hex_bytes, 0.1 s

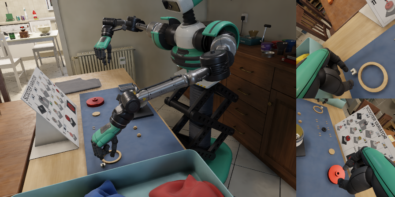R -250 333 1212, 1 100 -1, -41 -1 -91, 11, tips 15 28 125, 15 65 126, 7 43 74, -10 40 66, -21 40 59. L -179 508 633, 1 100 0, 96 -1 27, 11, tips 15 -28 124, 15 -65 126, 6 -44 74, -10 -41 66, -22 -39 59. Base. Camera 572, -3 43 90, 100 6 0

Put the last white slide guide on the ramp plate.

7037CA7B38047F68B9E1A8008008008008008008008008008008008008008008007FE7B9839800800800E19800800800800800800800800800800800800800800800800800800
